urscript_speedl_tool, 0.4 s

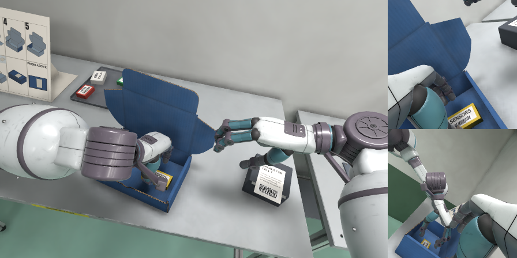R 145 388 279, -51 85 14, -82 -53 21, 66, tips 21 15 153, 30 101 154, 6 101 154. L -41 527 311, 1 100 3, -37 3 -93, 56, tips 22 -20 153, 30 -97 155, 5 -96 154. Base. Camera 599, 9 74 67, 99 -13 0

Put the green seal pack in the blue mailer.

speedl(in_tool([0.000, 0.000, 0.000, 0.00, 0.00, 0.00]), a=5) # right
rq_move(113) # right
set_thumb([0.000, 0.000, 0.000]) # right
set_index([0.000, 0.000, 0.000]) # right
set_middle([0.000, 0.000, 0.000]) # right
speedl(in_tool([-0.086, 0.023, -0.103, 0.00, 0.01, 0.09]), a=5) # left
rq_move(134) # left
set_thumb([0.000, 0.000, 0.000]) # left
set_index([0.000, 0.000, 0.000]) # left
set_middle([0.000, 0.000, 0.000]) # left
set_base([0.000, 0.000, 0.000])
